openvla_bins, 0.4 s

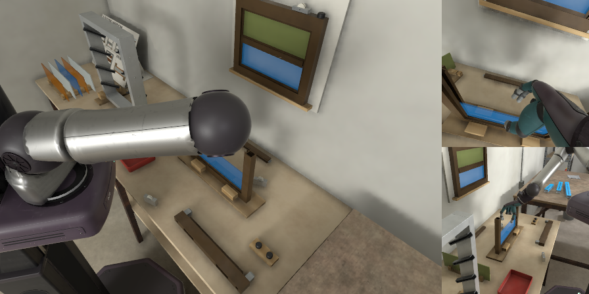R -4 3 1000, -22 47 86, 83 -37 41, 50, tips 15 15 125, 24 79 126, 6 80 126, -10 40 66, -21 39 60. Camera 845, 0 -73 -68

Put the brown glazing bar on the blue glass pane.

163 105 183 116 125 112 201 128 127 128 127 129 128 128 129 128 128 128 128 128 128 128
